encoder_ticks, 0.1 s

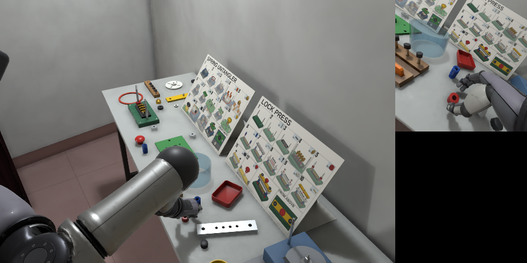R joints 103 9 28 95 37 43 -16, 548 -40 29, 17 30 -94, 86 -50 0, 38, tips 13 14 105, 20 65 106, 6 65 105, -8 34 55. Torso joints 810. Base. Camera -46 -541 887, 66 49 -57, 59 -81 -2
3214,2152,2370,3129,2465,2536,1871,38,13,14,105,20,65,106,6,65,105,-8,34,55,810,0,0,2048

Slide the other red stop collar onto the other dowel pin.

3186,2146,2368,3104,2449,2536,1880,38,13,14,105,20,65,106,5,65,105,-8,34,55,810,0,0,2048
